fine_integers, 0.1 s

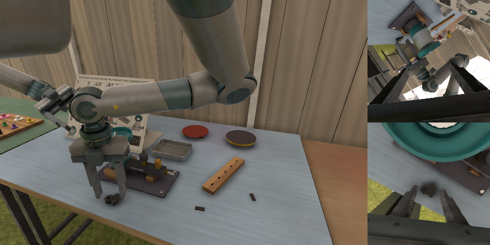R 192 -24 32, 0 0 -100, 40 -92 0, 57. L 315 179 189, -17 -97 -19, 88 -24 42, 103. Base. Camera -105 -379 431, 83 36 -42, 39 -92 -2
19232,-2406,3188,30743,6341,29,5674,31460,17860,18949,16559,8549,-9327,10282,0,0,0

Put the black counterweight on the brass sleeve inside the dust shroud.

19111,-2388,2434,30708,6474,10,4974,31463,17856,18953,16567,8552,-9322,10282,0,3,0
